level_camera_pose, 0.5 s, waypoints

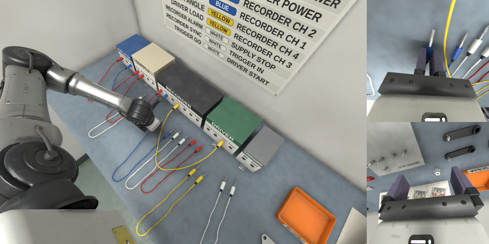R 437 555 -280, 0 100 0, -64 0 76, 94. L -132 661 332, 14 98 16, 75 0 -66, 12. Base. Head 50 62. Camera 1512, 0 88 47, 100 0 0
R609639180500600500436500576094 L467665333514598516575500434012 B500500500 E500500

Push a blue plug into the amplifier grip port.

L443628354511598519571505430000
